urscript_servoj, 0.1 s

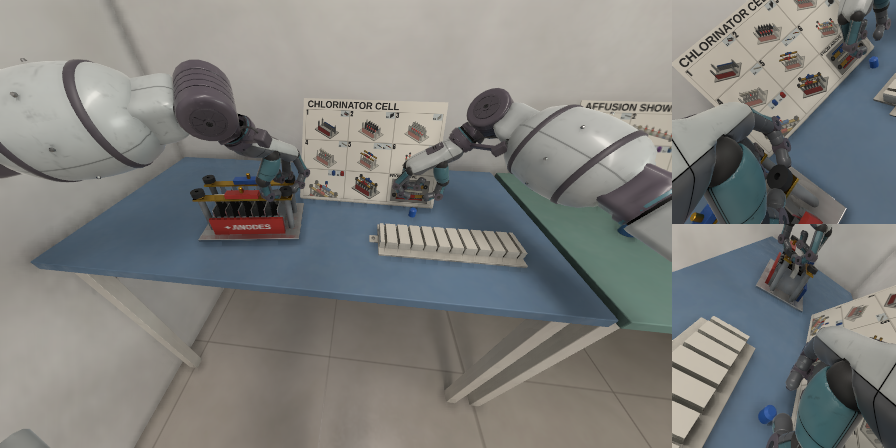R joints 118 24 -73 72 109 -79 -57, 833 15 56, 1 0 -100, -20 98 0, 19, tips 25 31 133, 25 86 135, 9 54 93. L joints 134 78 -88 129 70 -71 49, 643 318 114, -1 0 -100, -100 9 1, 9, tips 14 -37 134, 36 -76 135, 9 -56 87. Torso joints 278. Camera 256 31 416, 71 28 -65, 37 -93 0
servoj([2.0530, 0.4268, -1.2759, 1.2570, 1.8958, -1.3800, -0.9894]) # right
rq_move(214) # right
set_thumb([0.025, 0.031, 0.133]) # right
set_index([0.025, 0.086, 0.135]) # right
set_middle([0.009, 0.054, 0.093]) # right
servoj([2.3304, 1.3606, -1.5323, 2.2564, 1.2231, -1.2445, 0.8639]) # left
rq_move(236) # left
set_thumb([0.014, -0.037, 0.134]) # left
set_index([0.036, -0.076, 0.135]) # left
set_middle([0.009, -0.056, 0.087]) # left
set_torso([0.278])

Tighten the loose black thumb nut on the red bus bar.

servoj([2.0529, 0.4259, -1.2761, 1.2553, 1.8958, -1.3803, -0.9900]) # right
set_middle([0.009, 0.055, 0.092]) # right
servoj([2.3298, 1.3600, -1.5328, 2.2534, 1.2239, -1.2433, 0.8619]) # left
rq_move(255) # left
set_thumb([0.012, -0.046, 0.132]) # left
set_index([0.038, -0.069, 0.133]) # left
set_middle([0.009, -0.056, 0.086]) # left
